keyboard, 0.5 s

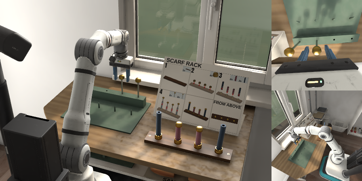R -80 887 1634, 0 100 0, -93 0 36, 55. Base. Camera 1038, -1 51 86, 100 1 0

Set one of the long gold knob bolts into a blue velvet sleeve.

> x46
